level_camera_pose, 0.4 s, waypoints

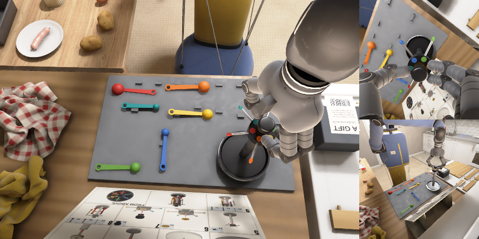R 146 460 172, 0 100 0, 43 0 -90, 32, tips 0 -29 158, 15 25 160, -15 26 160. Base. Camera 1555, -5 92 38, 100 5 0
R536615293500600500543500410032t500500500i500500500m500500500 B500500500

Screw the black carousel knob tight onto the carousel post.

R536615293500600499595500468032i500501500m500499500
